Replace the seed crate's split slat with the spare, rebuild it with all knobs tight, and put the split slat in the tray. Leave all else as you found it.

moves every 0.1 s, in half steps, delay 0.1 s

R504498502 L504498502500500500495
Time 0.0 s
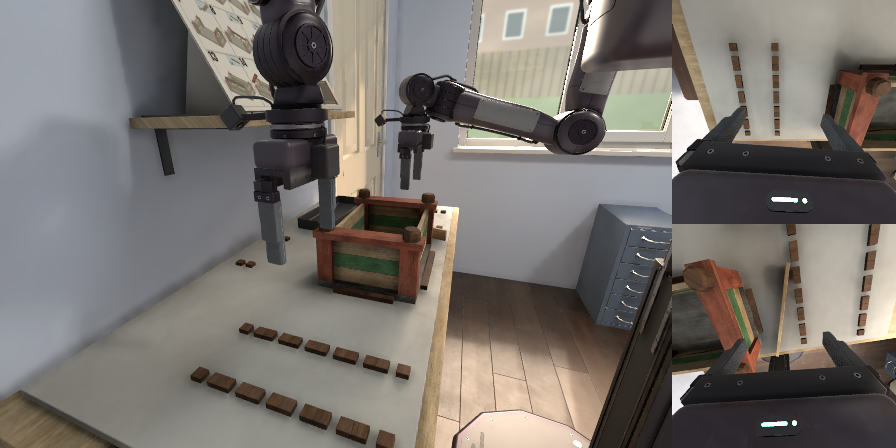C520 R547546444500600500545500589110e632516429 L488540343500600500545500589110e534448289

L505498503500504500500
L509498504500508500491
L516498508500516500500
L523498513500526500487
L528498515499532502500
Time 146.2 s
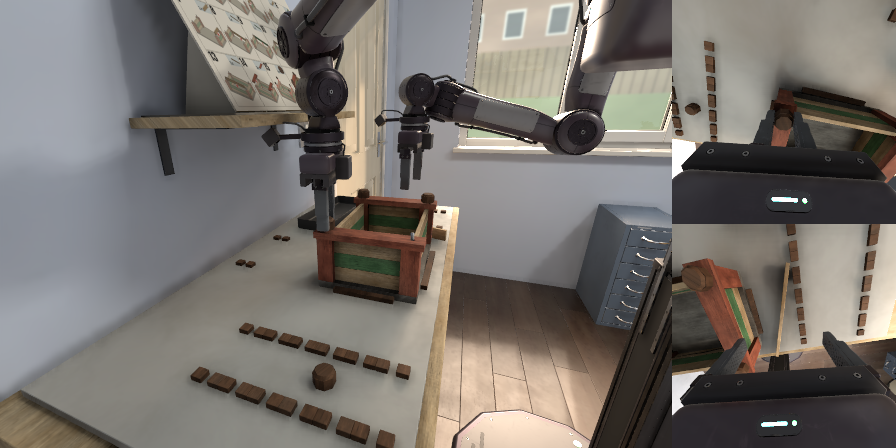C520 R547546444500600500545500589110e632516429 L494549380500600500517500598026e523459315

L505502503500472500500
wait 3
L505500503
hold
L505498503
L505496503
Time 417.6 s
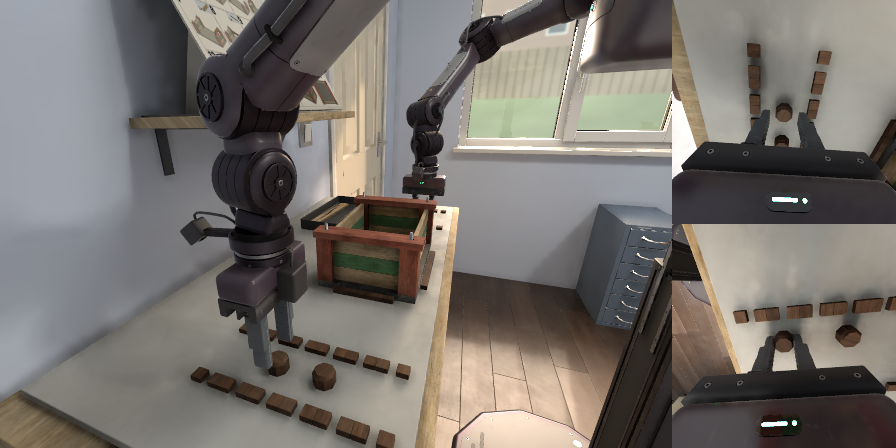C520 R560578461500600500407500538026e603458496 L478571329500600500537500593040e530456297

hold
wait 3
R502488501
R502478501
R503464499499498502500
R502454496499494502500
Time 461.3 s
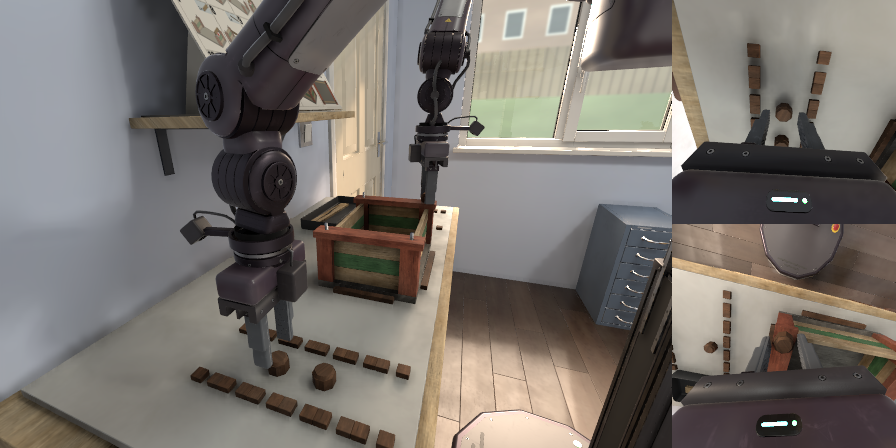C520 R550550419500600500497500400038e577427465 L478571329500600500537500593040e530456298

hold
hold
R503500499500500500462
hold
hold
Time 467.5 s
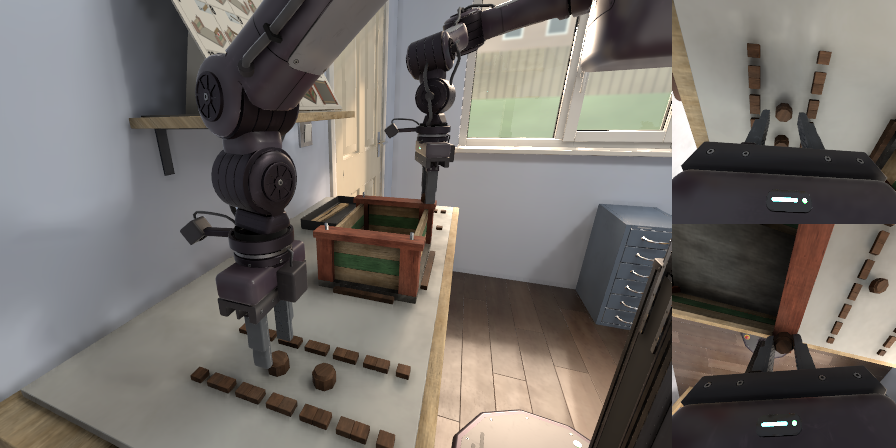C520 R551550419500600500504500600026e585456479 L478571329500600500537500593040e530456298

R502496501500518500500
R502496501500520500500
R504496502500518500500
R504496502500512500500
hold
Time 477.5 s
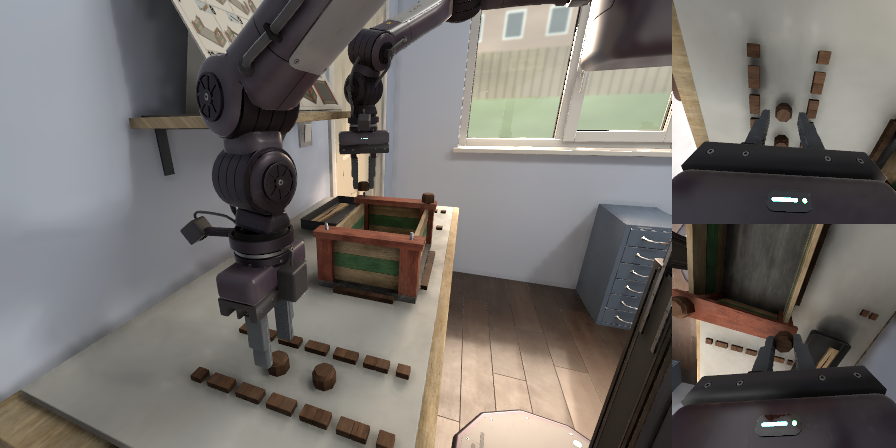C520 R515545433500600500400500498026e575440463 L478571329500600500537500593040e530456298

hold
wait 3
R505500503
R507502503
R505502503
R504502502
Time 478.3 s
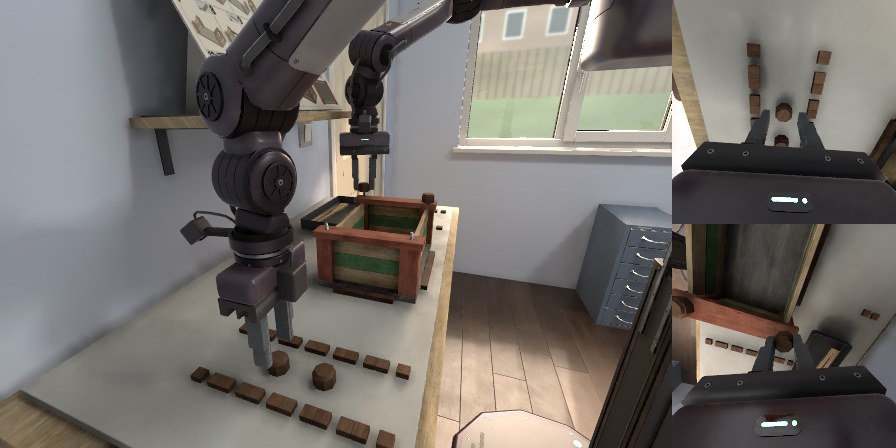C520 R516546433500600500400500498026e575440463 L478571329500600500537500593040e530456298

R504502500
R504502500
R504502500
R504502502
R504502502
R504504502
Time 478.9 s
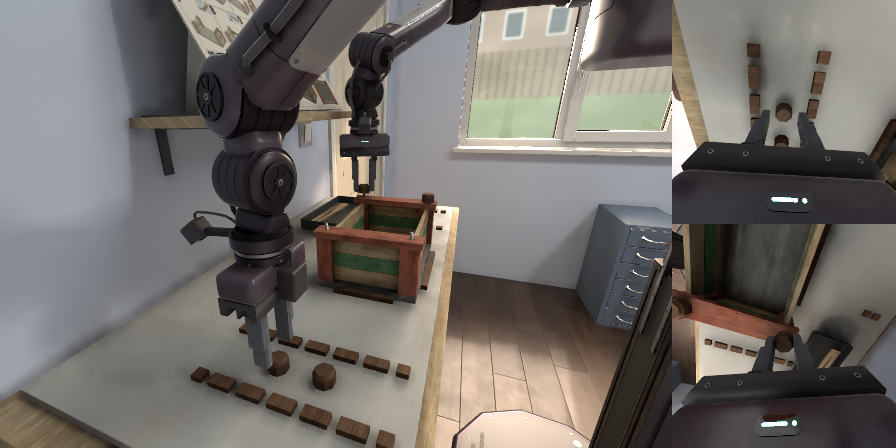C520 R516547433500600500400500498026e575441463 L478571329500600500537500593040e530456298

hold
R504496502
hold
hold
hold
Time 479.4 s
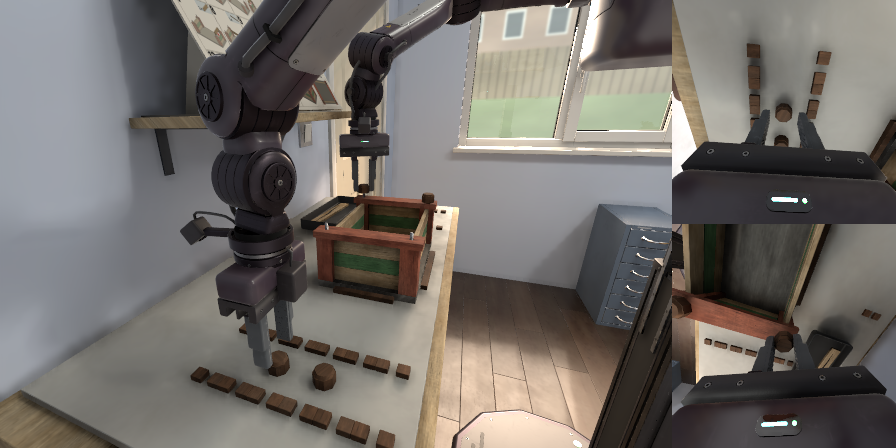C520 R515547433500600500400500498026e575441463 L478571329500600500537500593040e530456298

hold
hold
R504496500
R504498500
R504502502
R504504502
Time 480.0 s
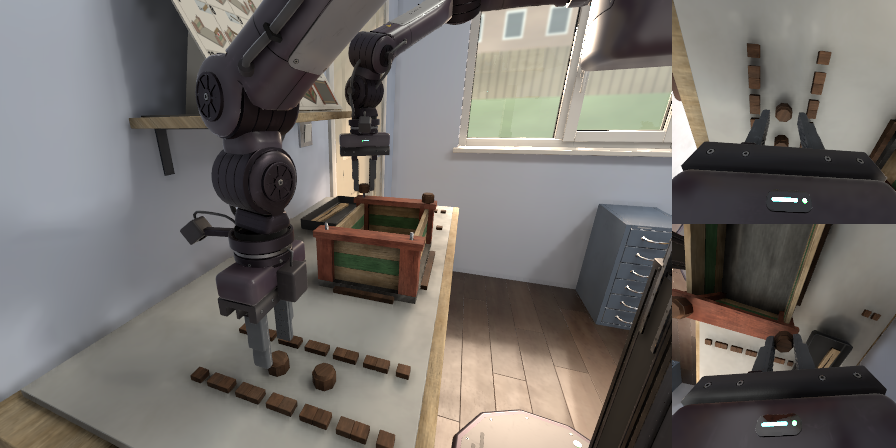C520 R516546433500600500400500498026e575441463 L478571329500600500537500593040e530456298

R504504500
R504504500
R504504502
hold
R504502500
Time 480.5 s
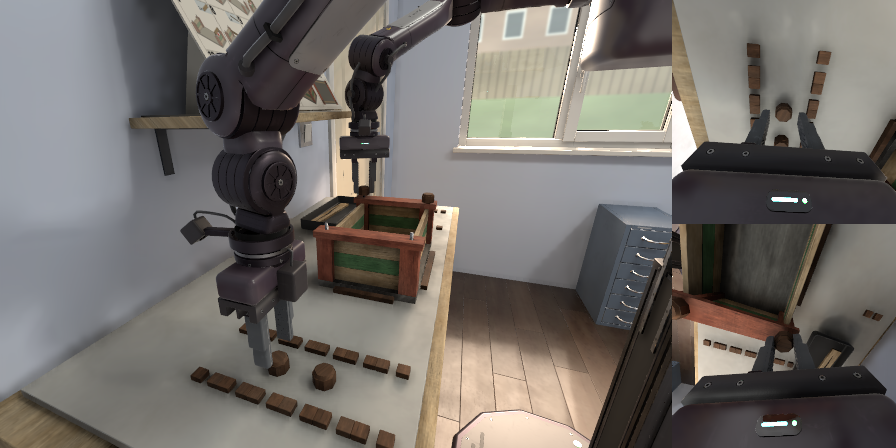C520 R516548433500600500400500498026e575442462 L478571329500600500537500593040e530456298

R504504500
R504504500
R504504502
hold
R504504500
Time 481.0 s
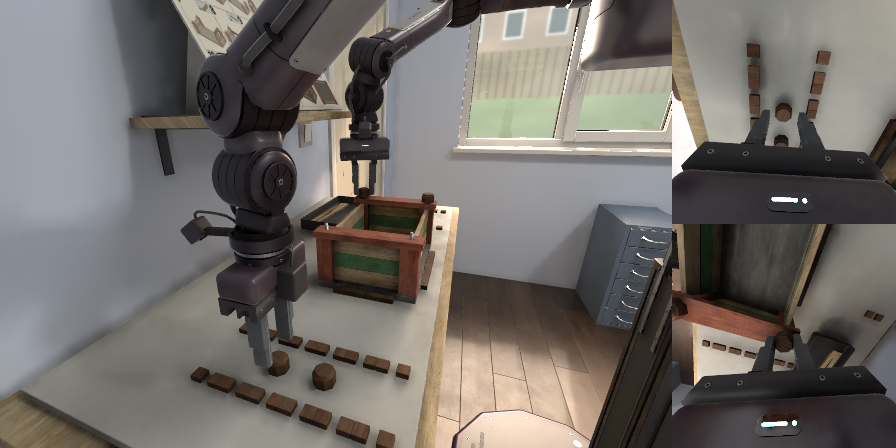C520 R516549433500600500400500498026e575442462 L478571329500600500537500593040e530456298

hold
R504504502
hold
R506502501
hold
R504504500
R503504497
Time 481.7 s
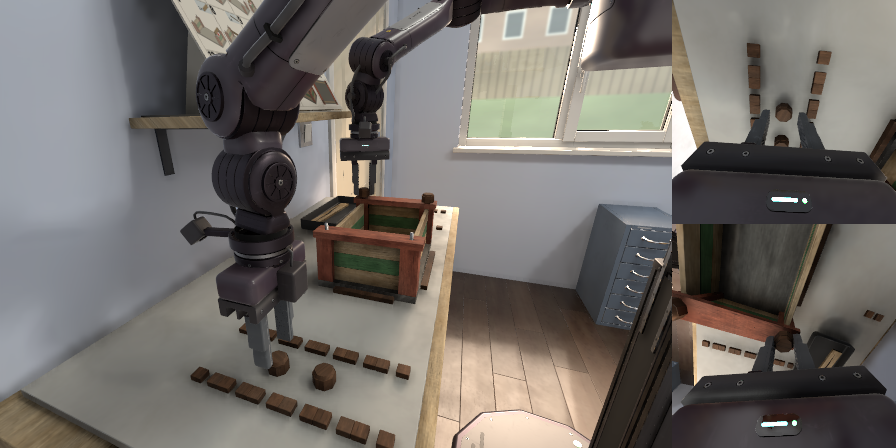C520 R516549433500600500400500498026e575442462 L478571329500600500537500593040e530456298

R503502499
R502502501
hold
R502504501
R503504503
hold
R505502504
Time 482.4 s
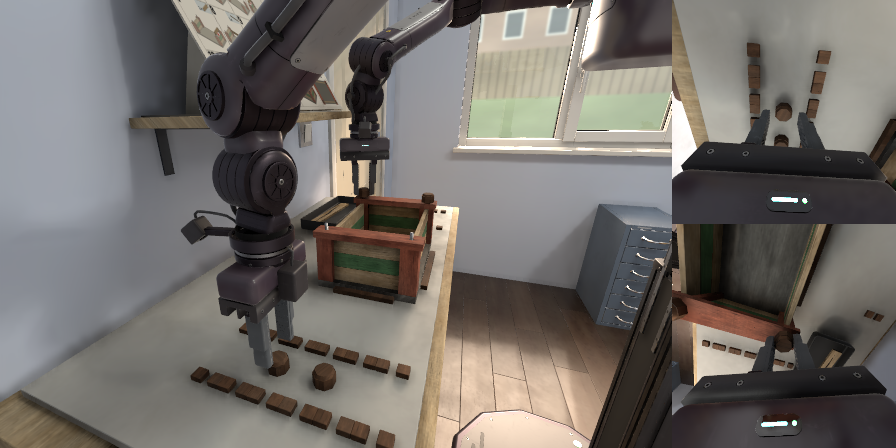C520 R516549433500600500400500498026e575442462 L478571329500600500537500593040e530456298

hold
R506504505
R507502503
R508502502
R510504502
R509504500
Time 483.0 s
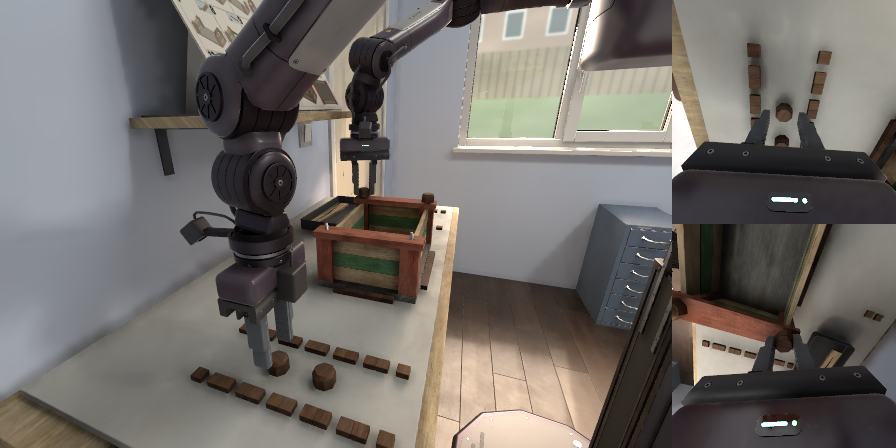C520 R516549433500600500400500498026e575442463 L478571329500600500537500593040e530456298

hold
R510502498
R509504495
R506504496
R504504495
R503504495
hold
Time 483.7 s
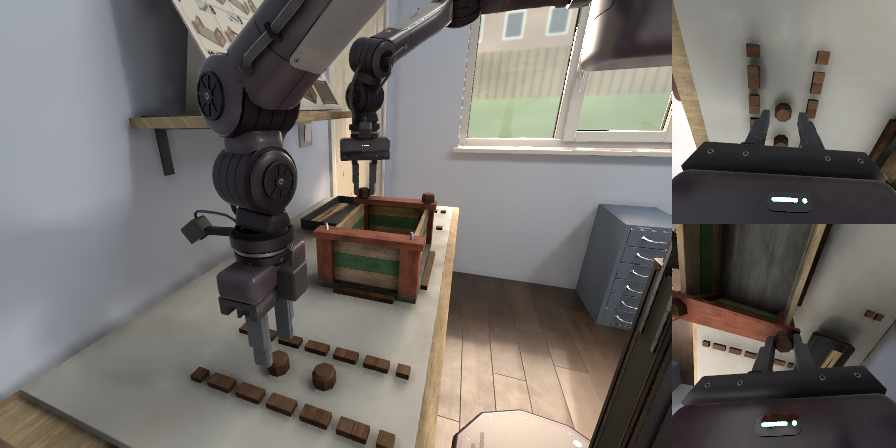C520 R516549433500600500400500498026e575442462 L478571329500600500537500593040e530456298

R500502496
R497504497
hold
R500502500
R498502504
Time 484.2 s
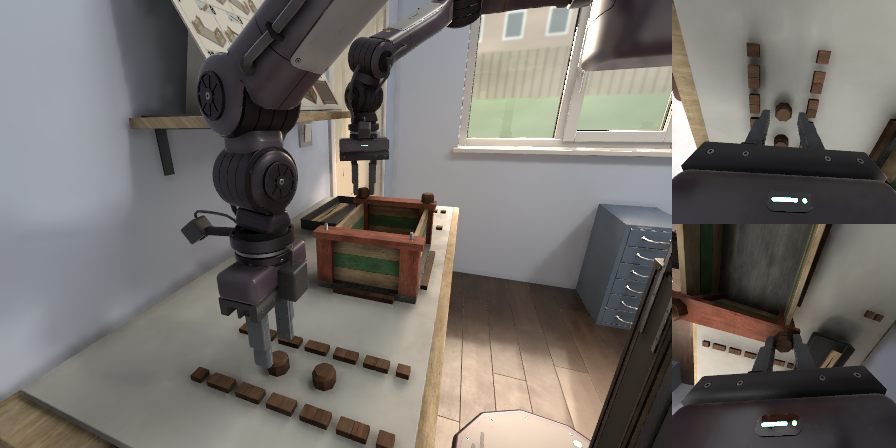C520 R515549433500600500400500498026e574443461 L478571329500600500537500593040e530456298

hold
R499502506
R500504509
R502502510
R501502512
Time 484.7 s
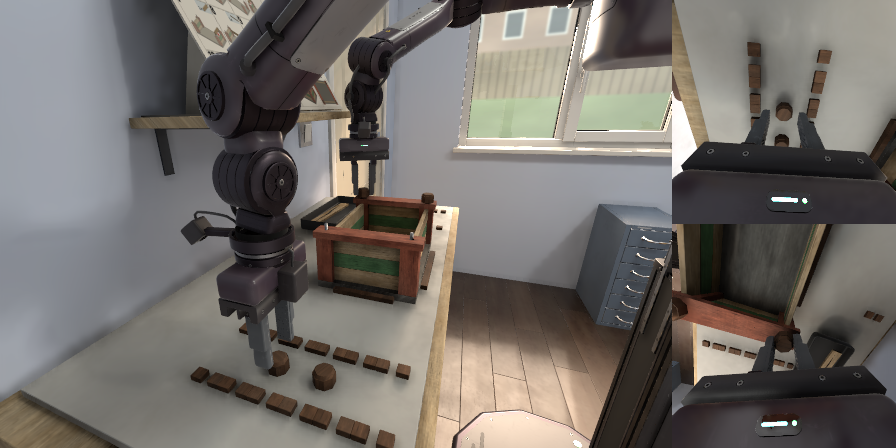C520 R515549433500600500400500498026e575443461 L478571329500600500537500593040e530456298

R503502512
R507504514
R508502517
R509502515
R509504513
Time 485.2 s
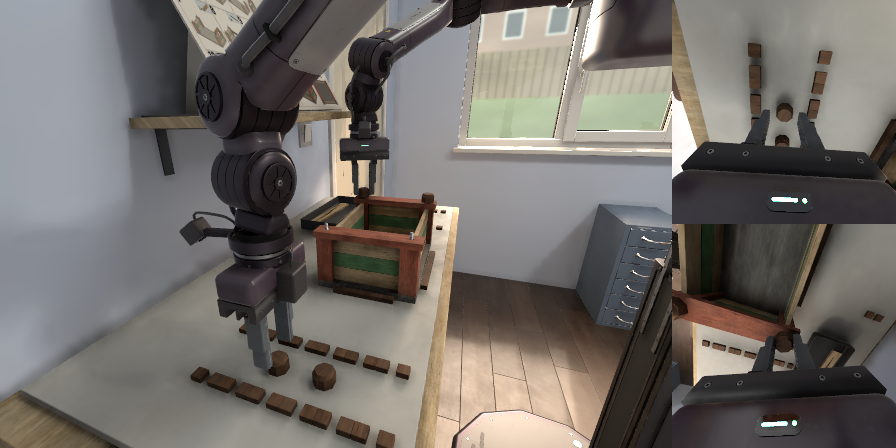C520 R516549433500600499400500498026e575443463 L478571328500600500537500593040e529456298

R510504511
R509504509
R508504506
R507504503
R505504503
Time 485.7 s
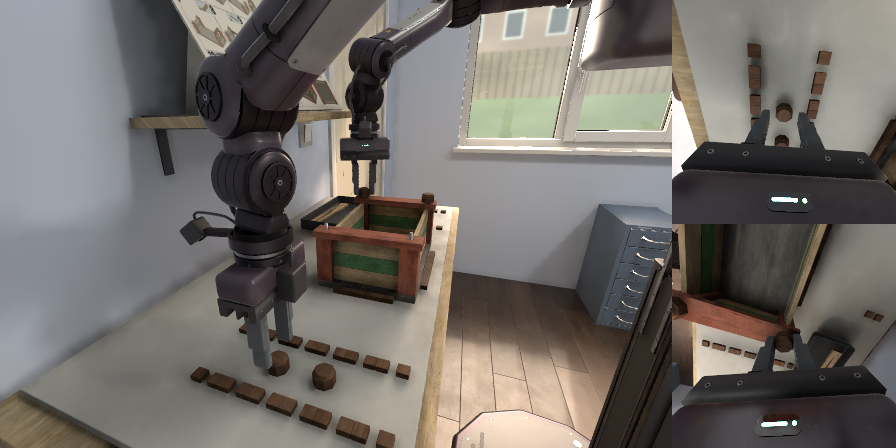C520 R516549433500600499400500498026e575442463 L478571329500600500537500593040e530456298

R504504500
hold
R504504500
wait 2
R505502498
R504502495
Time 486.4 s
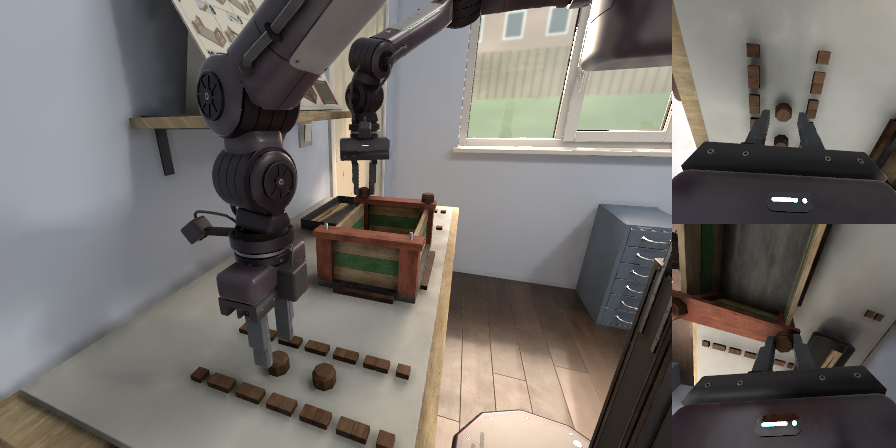C520 R516549433500600500400500498026e575443463 L478571329500600500537500593040e530456298

hold
R503504493
R502504490
R501502489
R500502491
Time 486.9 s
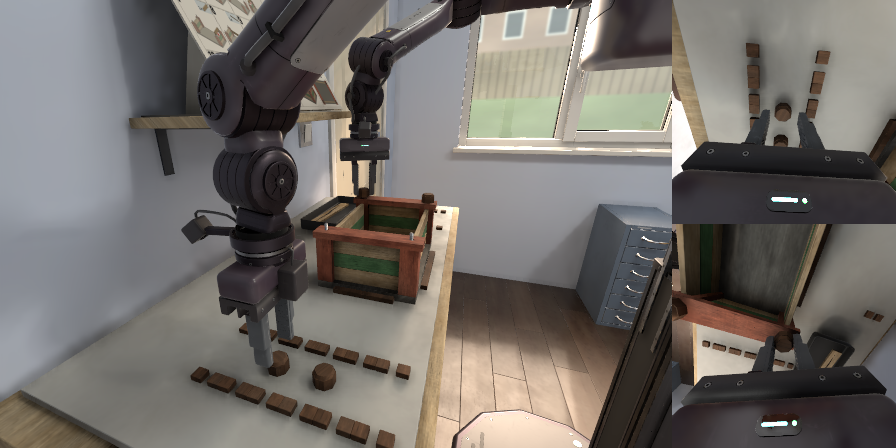C520 R516549433500600500400500498026e575443462 L478571329500600500537500593040e530456298

hold
R497504492
R500502496
R502502496
R503502499
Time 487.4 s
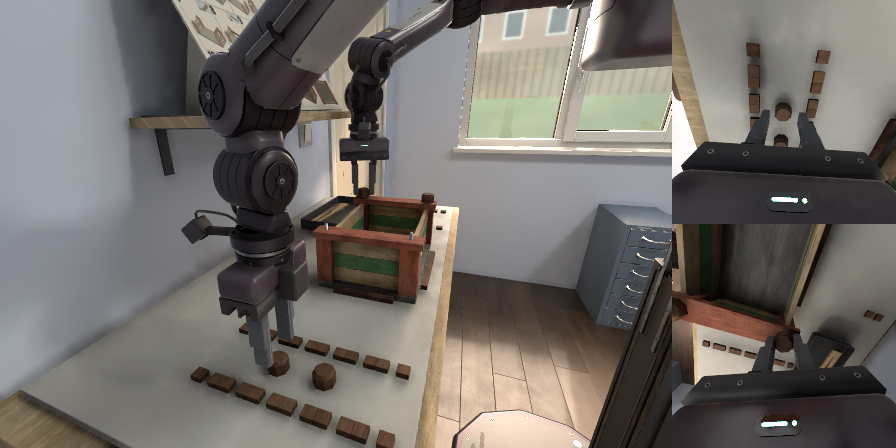C520 R515549433500600501400500498026e574443461 L478571329500600500537500593040e530456298

R503500499
R504498500
R506496501
R505496503
R505500503
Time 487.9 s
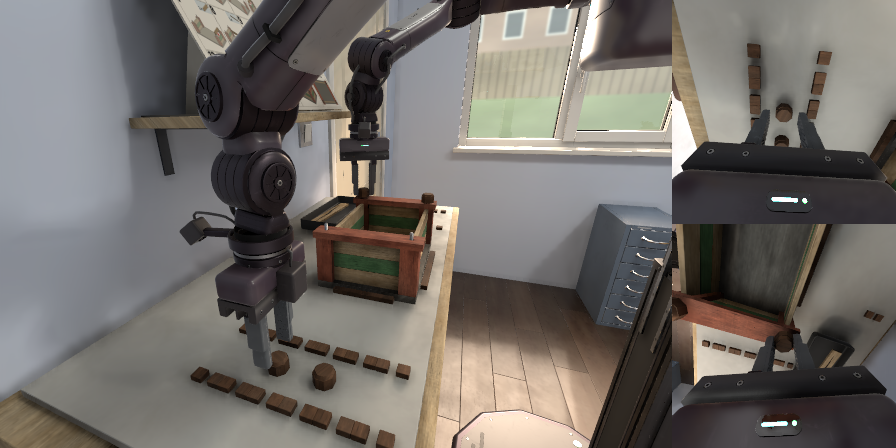C520 R515549433500600500400500498026e575443462 L478571329500600500537500593040e530456298

R505502503
R505504503
R505506503
hold
R503504503
hold
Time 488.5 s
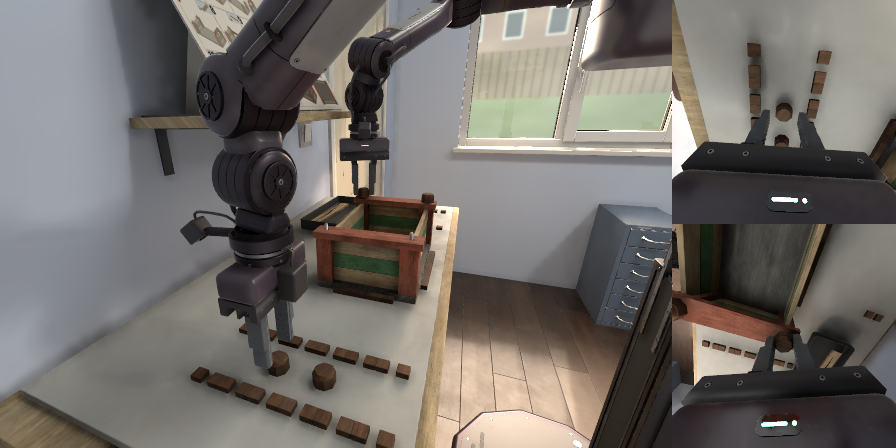C520 R515549433500600500400500498026e575443462 L478571329500600500537500593040e530456298

R502504505
R501504507
R498504508
R498504510
R499504513
R498504514
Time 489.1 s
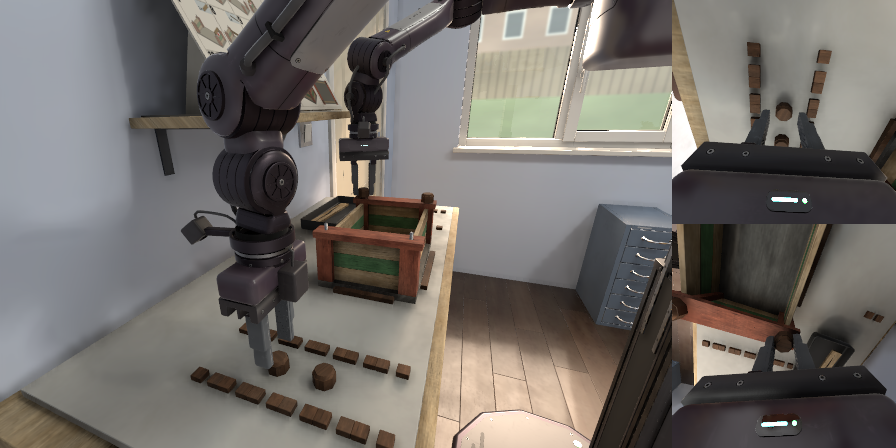C520 R515549433501600500400501498026e575443462 L478571329500600500537500593040e529456298

R499504517
R500504513
R502504510
R503500508
R504498506
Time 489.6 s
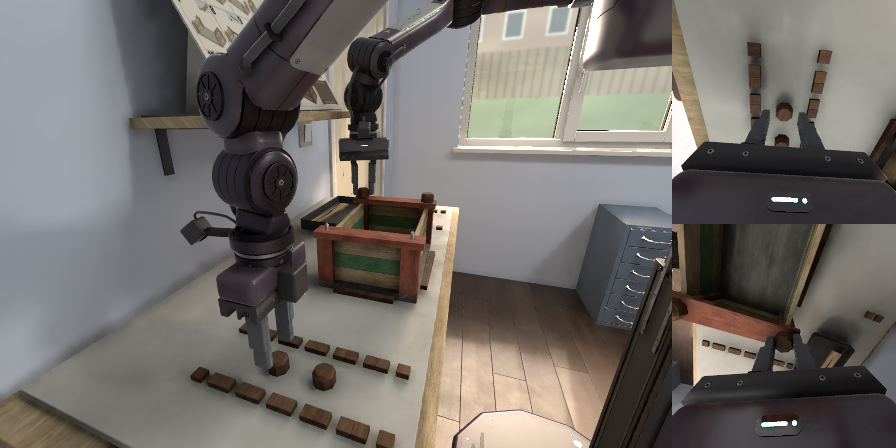C520 R515549433500600500400500498026e575443462 L478571329500600500537500593040e529456298

R505496504
R505498503
R505500503
R505504503
hold
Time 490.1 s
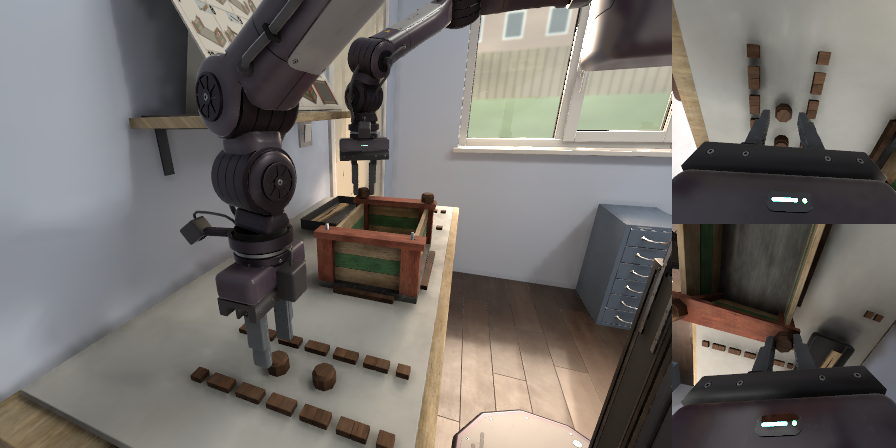C520 R515549433500600500400500498026e575443463 L478571329500600500537500593040e530456298

R505506503
hold
R504504502500498500500
hold
R507504503
hold
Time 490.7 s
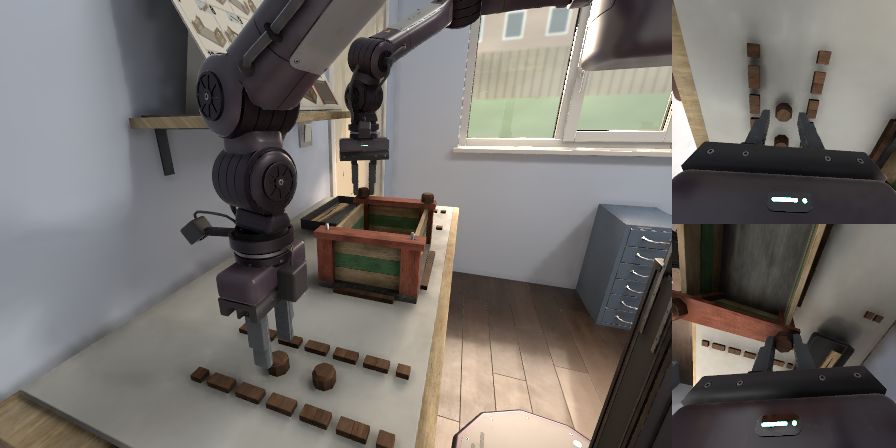C520 R515549433500600500400500497026e575443462 L478571329500600500537500593040e530456298

R510504502
hold
R513504501
R514504502
R516504499
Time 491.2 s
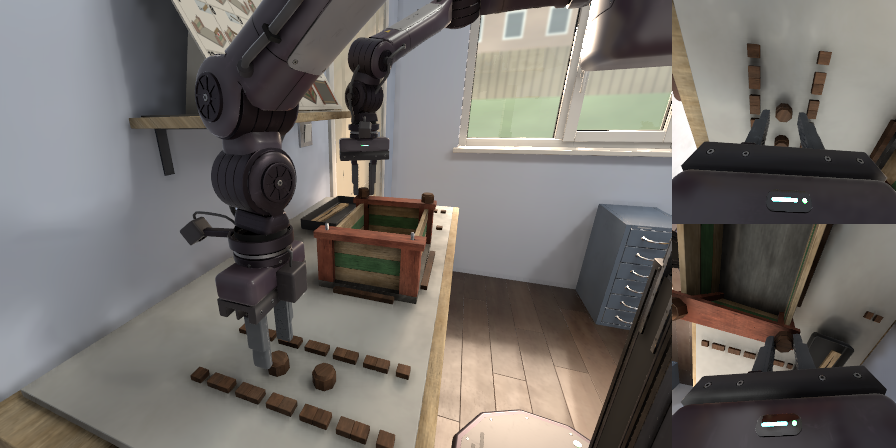C520 R516549433500600500400500497026e575443463 L478571329500600500537500593040e530456298

R512504497
R509504495
R507504494
R507504494501502498500
R508504493501504498500
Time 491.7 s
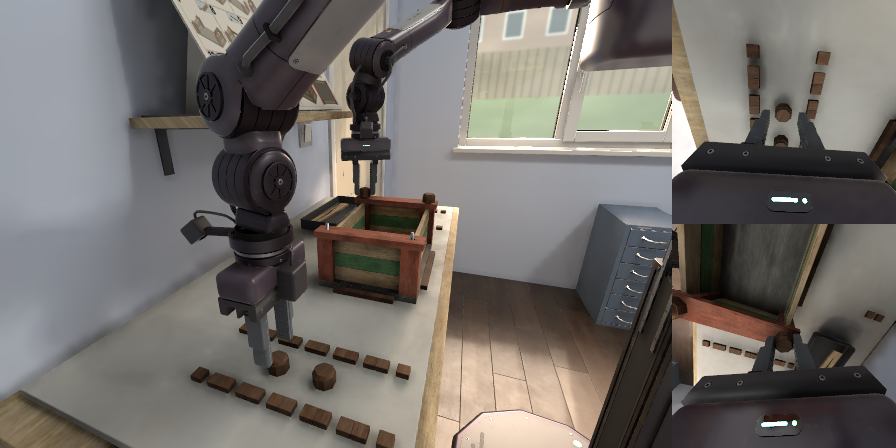C520 R516549433500600500400500498026e575443463 L478571329500600500538500593040e530456298

R507504490500498500500
R507504490500492500500
R505504489
R503504488498498499500
R504504486498504499500
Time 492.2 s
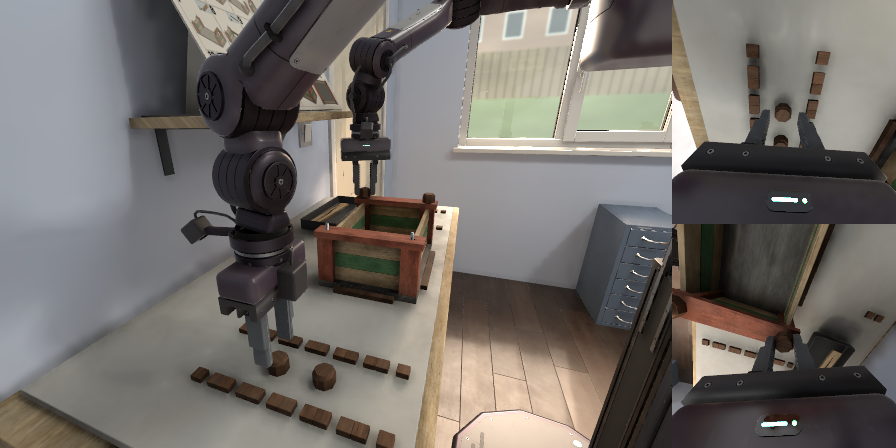C520 R516549433500600501400500496026e575443462 L478571329500600500538500593040e530456298

R507504490498506499500
R505504494
R506504496
R505504498
R506504501
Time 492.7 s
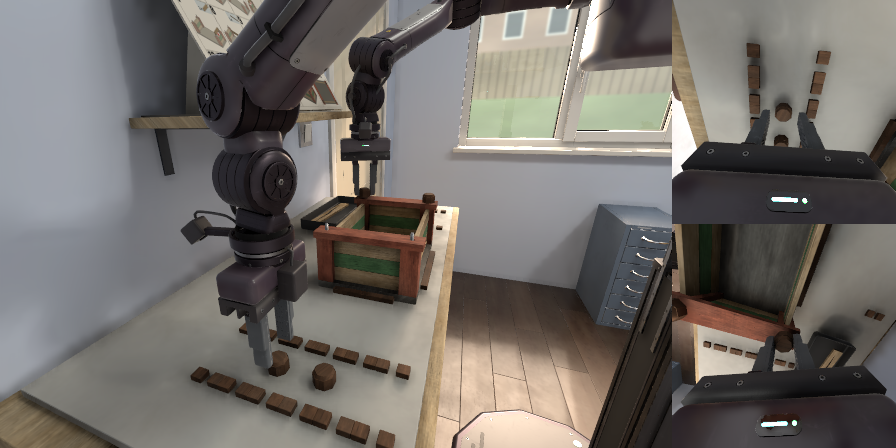C520 R516549433500600501400500499026e575443462 L478571329500600500537500593040e530456298

hold
R506504501
R505504503
hold
R506504501
R506504501500496500500
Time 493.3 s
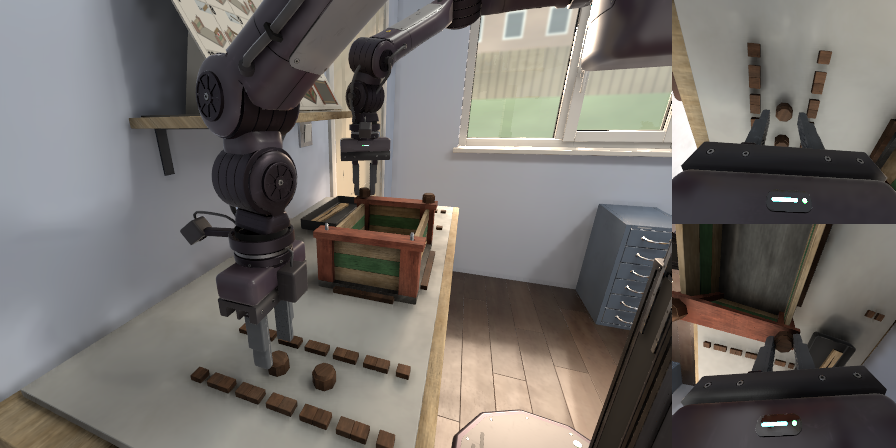C520 R516549433500600500400500499026e575443463 L478571329500600500537500593040e530456298

R505504503500492500500
R507504503
R507504503500502500500
R508504502498506499500
R508504502498506499500
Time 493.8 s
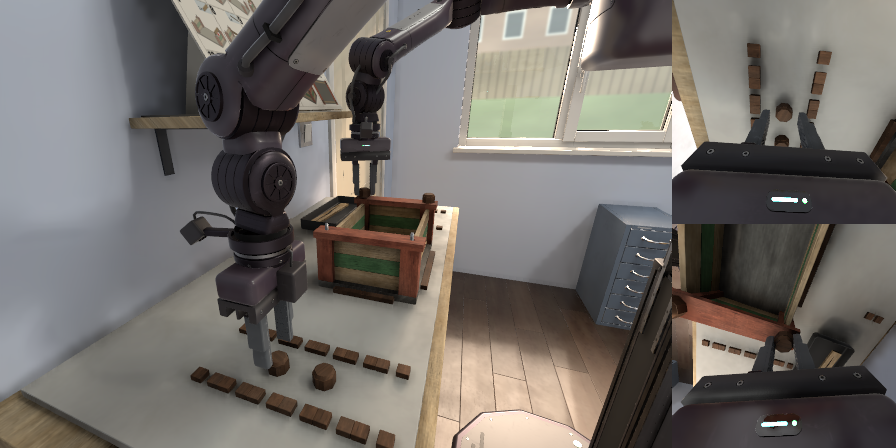C520 R516549433500600500400500497026e575443463 L478571329500600500537500593040e530456298

R510506502500500500500
R510504502500494500500
R509504500500494500500
R509506500500500500500
R511504501500504500500
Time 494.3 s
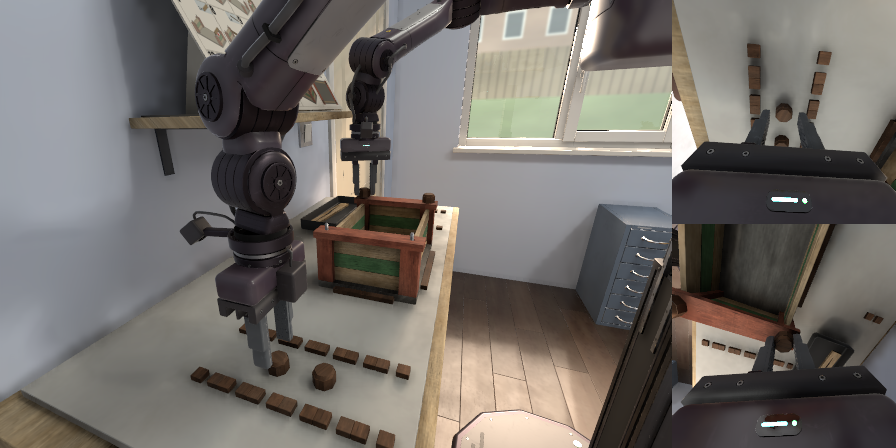C520 R516549433500600500400500496026e575443463 L478571329500600500537500593040e530456298

R509504500500506500500
R508506497500502500500
R508506497500494500500
R507504499498492499500
hold
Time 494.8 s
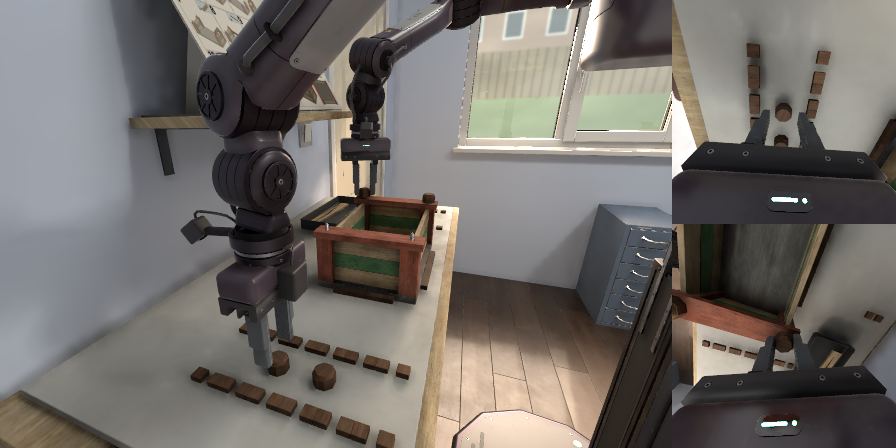C520 R516549433500600500400500497026e575443463 L478571329500600500537500593040e530456298

R505504498500504500500
R507506499500508500500
hold
R506504501500496500500
R506504501500492500500
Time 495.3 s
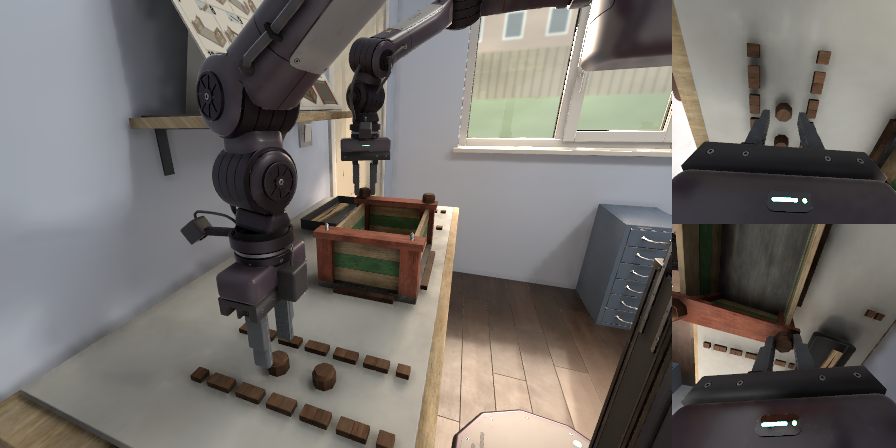C520 R516549433500600500400500499026e575443463 L478571329500600500537500593040e530456298

R509504500
R509504500500502500500
R510504498501506498500
R512506499
R512504497500498500500
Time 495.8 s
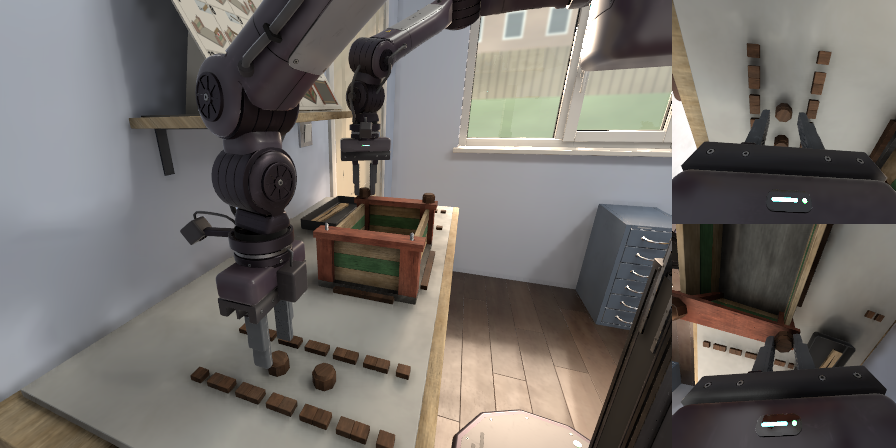C520 R516549433500600500400500499026e575443463 L478571329500600500537500593040e530456298

R511504496498494499500
R511506494499494497500
R512506492500500500500
R510504492498506499500
hold
